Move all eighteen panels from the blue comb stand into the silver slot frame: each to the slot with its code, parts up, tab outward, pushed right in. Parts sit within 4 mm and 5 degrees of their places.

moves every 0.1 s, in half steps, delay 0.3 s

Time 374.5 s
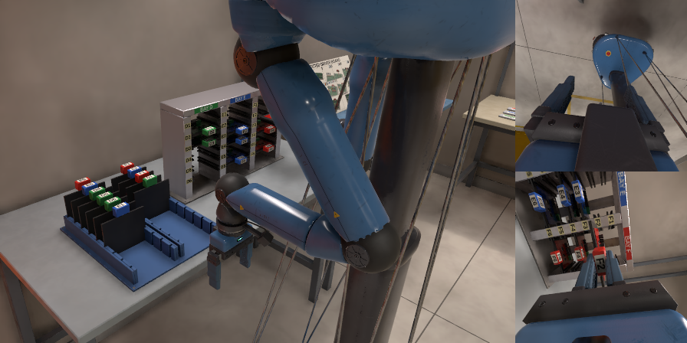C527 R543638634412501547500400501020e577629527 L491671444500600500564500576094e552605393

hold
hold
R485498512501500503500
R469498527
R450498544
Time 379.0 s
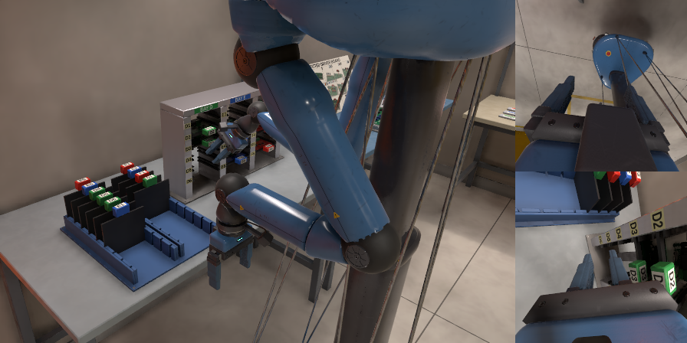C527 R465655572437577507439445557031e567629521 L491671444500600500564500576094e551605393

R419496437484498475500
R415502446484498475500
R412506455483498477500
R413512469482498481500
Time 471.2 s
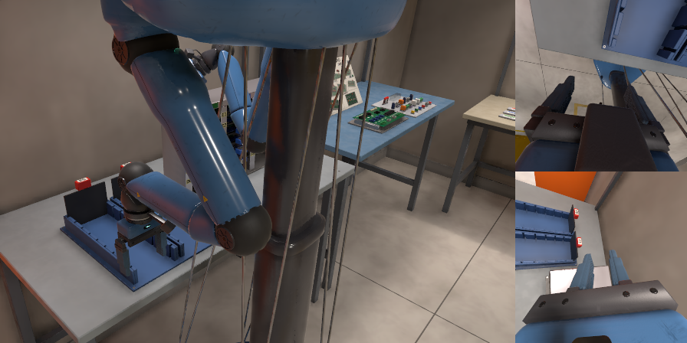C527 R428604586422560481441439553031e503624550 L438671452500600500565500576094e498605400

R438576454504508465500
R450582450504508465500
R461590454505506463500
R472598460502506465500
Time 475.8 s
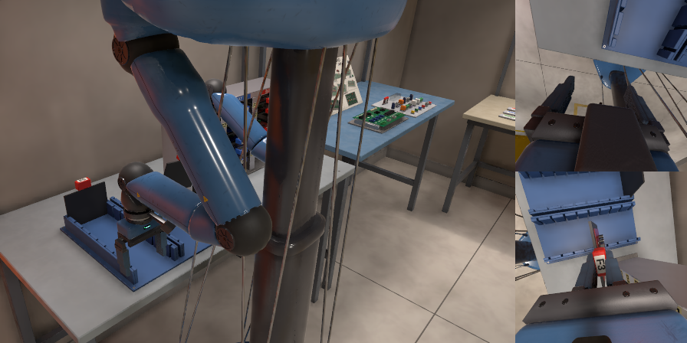C527 R449645552459590488430477567020e530629516 L438671452500600500565500576094e498605401

R563536580507502498500
R566532581508502501500
R570528578508502503500
R575524576509502503500
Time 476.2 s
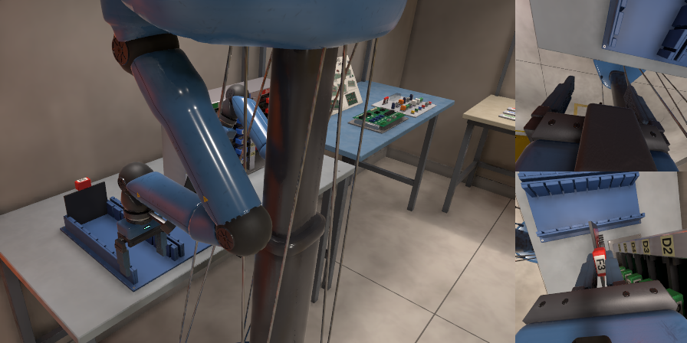C527 R463652564458590489430476567020e529628510 L438671452500600500565500576094e498605401

R579518571511502506500
R583512566512502508500
R587506561515502512500
R591498554518504515500
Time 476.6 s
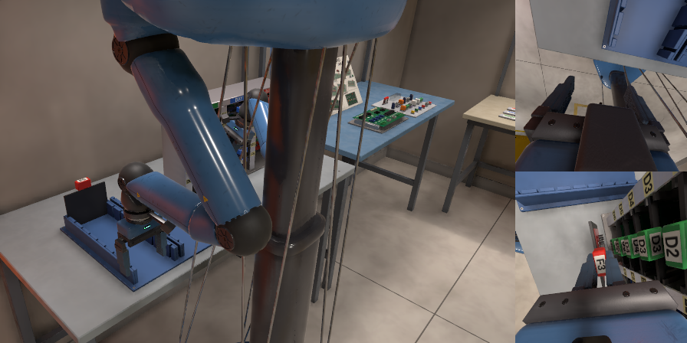C527 R480659583456590495431470566020e524629512 L438671452500600500565500576094e498605401

R592492546522504516500
R588486538525504520500
R582480532529504521500
R572476526529504521500
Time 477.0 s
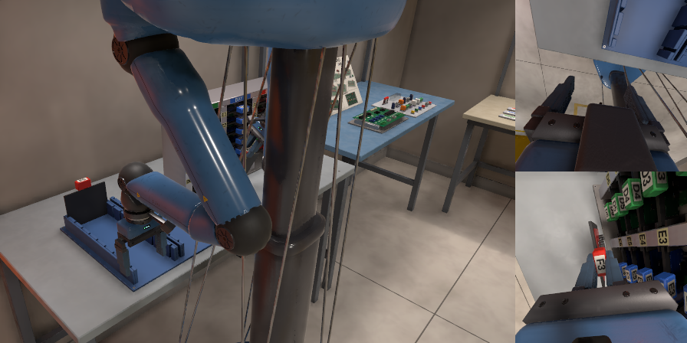C527 R498660597447585506436456563020e520629516 L438671452500600500565500576094e498605401

R562474522529502521500
R556474520531502520500
R553474519531502520500
R546476519529502519500
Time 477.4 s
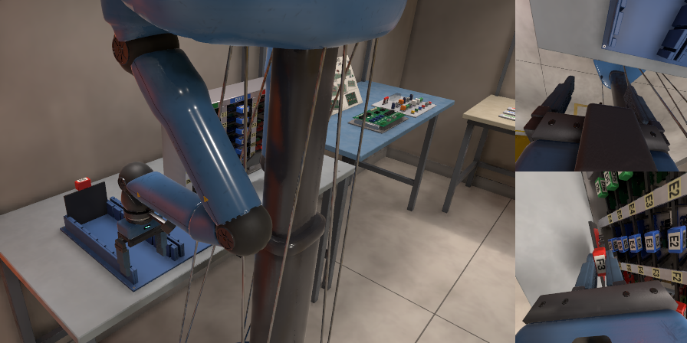C527 R514656603436574521445437555020e519629520 L438671452500600500565500576094e498605401

R544478520529502519500
R542480524529502521500
R543482528529500521500
R542488536528500523500
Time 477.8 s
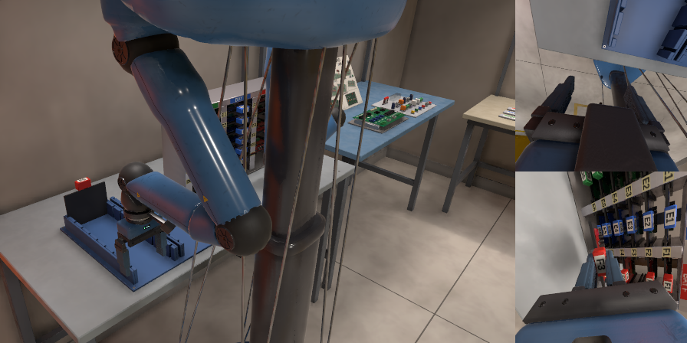C527 R526651608426556537458418539020e522630524 L438671452500600500565500576094e498605401

R539492546527500525500
R533500561525498526500
R528506570520496526500
R516506567513496524500
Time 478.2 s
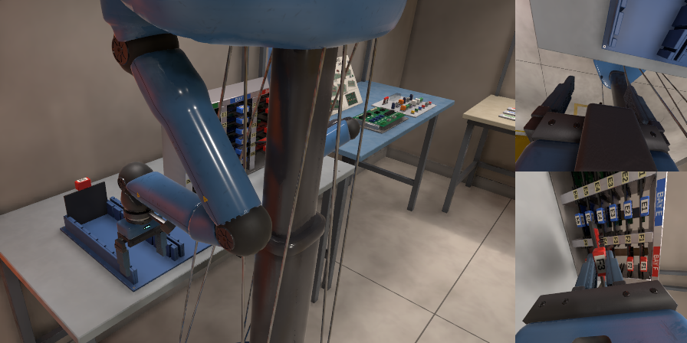C527 R536647614419534548472406520020e528629530 L438671452500600500565500576094e498605401

R508506556507498517500
R502502537504500512500
R500500517
R498498506501500503500
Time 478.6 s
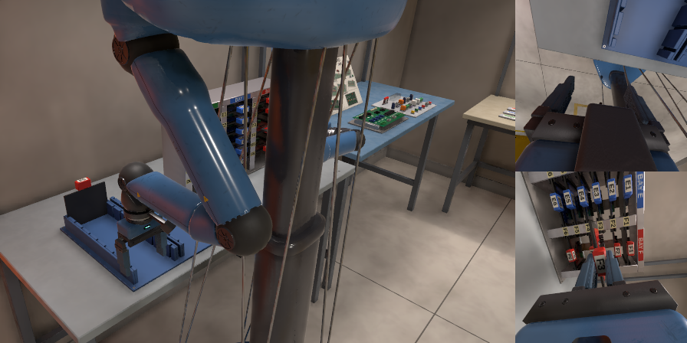C527 R542647627413508549493400502020e540625544 L438671452500600500565500576094e498605401

R498498499
hold
hold
R487500512
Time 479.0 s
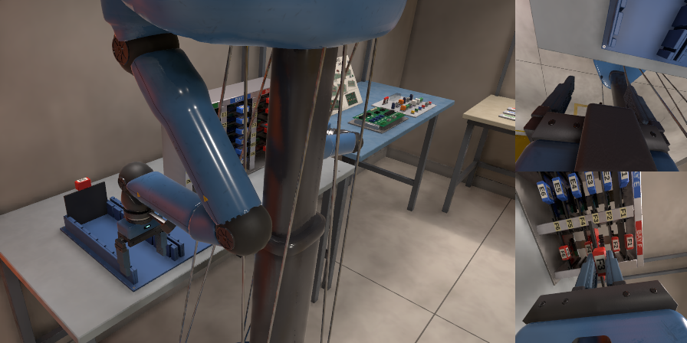C527 R543648635413500549500400500020e544623549 L438671452500600500565500576094e498605401

R469500527
R450498544
R435498555
R426498565
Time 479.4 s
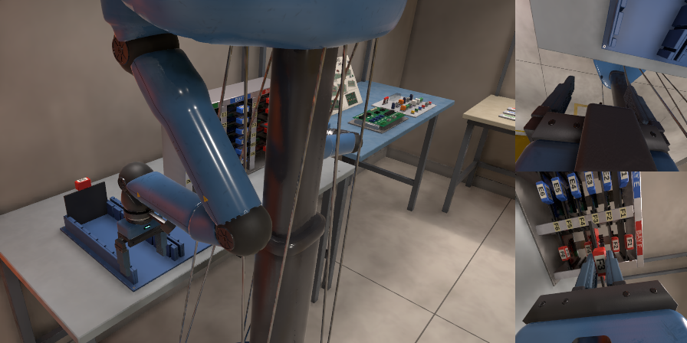C527 R542648636413500549500400500020e543623549 L438671452500600500565500576094e498605401

R425498567
R439498552
R457498538
R475498523
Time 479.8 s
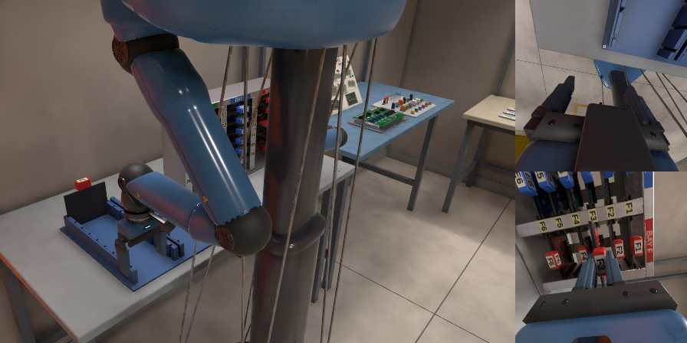C527 R528648647413499549501400500020e540622554 L438671452500600500565500576094e498605401

R488498510500500500514
R497498501500500500511
R500498500
hold
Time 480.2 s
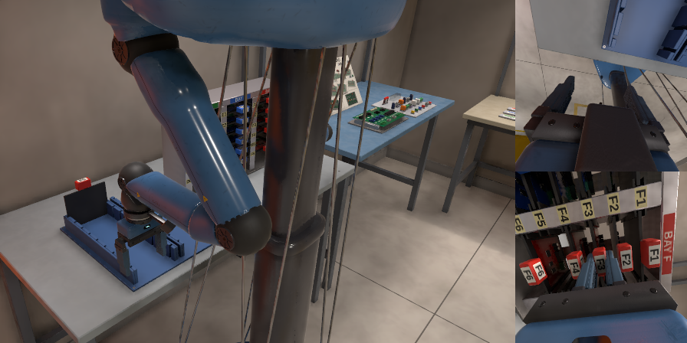C527 R518648656413500549500400500020e538620559 L438671452500600500565500576094e498605401

hold
hold
hold
hold
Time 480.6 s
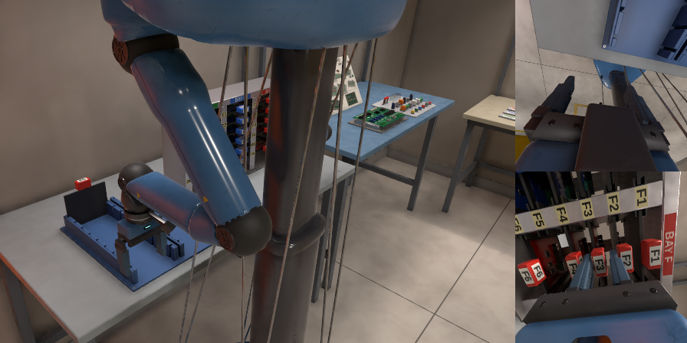C527 R517648657413500549500400500031e538620560 L438671452500600500565500576094e498605401

hold
R523500478
R542494460
R525470454496498494500
R496444458491496488500
